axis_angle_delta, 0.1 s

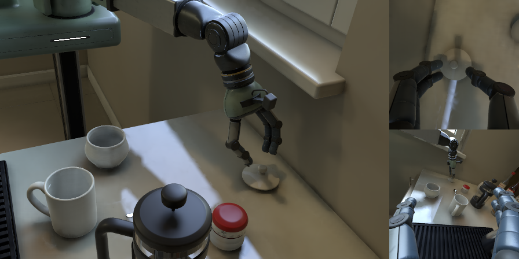R 593 -144 227, 24 95 -18, 89 -14 43, 126, tips 0 -75 146, 12 74 147, -12 74 147. L 734 400 67, 38 21 -90, 16 -97 -17, 38, tips 0 28 146, 12 -27 147, -12 -27 147. Camera 1218 -12 555, -71 39 -58, 43 90 7

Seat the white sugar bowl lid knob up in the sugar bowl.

right position: 0.0 0.0 0.0
left position: 1.0 0.4 -1.9; gripper: 3.7; thumb: 0.0 0.0 0.0; index: 0.0 0.0 0.0; middle: 0.0 0.0 0.0
